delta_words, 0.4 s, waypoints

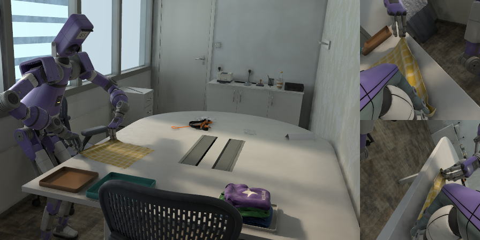R -556 746 1985, 48 87 -14, 29 0 96, 0, tips 14 44 124, 20 50 125, 5 48 126, -13 47 121. L -404 755 2287, 0 100 0, 37 0 93, 0, tips 14 -43 124, 21 -51 126, 4 -50 126, -12 -47 122. Base. Camera 782, 1 26 97, 100 -6 0

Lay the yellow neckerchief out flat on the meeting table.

R near 1 open 25t501480501i500518501m499525502r500525501 L right 1 up 1 away 4 open 23t501520501i501482501m500484500r500478500 B500500500
